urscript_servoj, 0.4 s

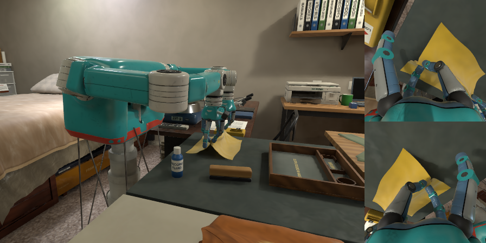R joints 86 29 -69 99 86 -93 -87, 413 -28 843, 0 0 -100, -99 10 0, 0, tips 0 -5 124, 75 0 122, 0 9 124, -75 0 122. L joints 80 54 -69 114 -91 89 70, 422 175 840, 0 0 -100, 99 -10 0, 0, tips 0 1 122, 76 0 122, 0 -13 121, -75 0 122. Torso joints 332. Base. Camera 589 -802 1095, -34 91 -23, 93 36 0
servoj([1.5081, 0.4984, -1.2037, 1.7313, 1.4994, -1.6317, -1.5218]) # right
rq_move(255) # right
set_thumb([0.000, -0.005, 0.124]) # right
set_index([0.075, 0.000, 0.122]) # right
set_middle([0.000, 0.009, 0.124]) # right
set_ring([-0.075, 0.000, 0.122]) # right
servoj([1.3965, 0.9444, -1.2013, 1.9811, -1.5947, 1.5574, 1.2182]) # left
rq_move(255) # left
set_thumb([0.000, 0.001, 0.122]) # left
set_index([0.076, 0.000, 0.122]) # left
set_middle([0.000, -0.013, 0.121]) # left
set_ring([-0.075, 0.000, 0.122]) # left
set_torso([0.332])
set_base([0.000, 0.000, 0.0000])

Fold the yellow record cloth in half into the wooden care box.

servoj([1.5147, 0.5005, -1.1970, 1.7303, 1.5079, -1.6390, -1.5230]) # right
set_thumb([0.000, 0.006, 0.118]) # right
set_index([0.076, 0.000, 0.121]) # right
set_middle([0.000, -0.005, 0.116]) # right
servoj([1.4056, 0.9464, -1.1944, 1.9809, -1.5817, 1.5659, 1.2181]) # left
set_thumb([0.000, -0.005, 0.118]) # left
set_index([0.075, 0.000, 0.122]) # left
set_middle([0.000, -0.004, 0.117]) # left
set_base([0.000, 0.000, -0.0001])
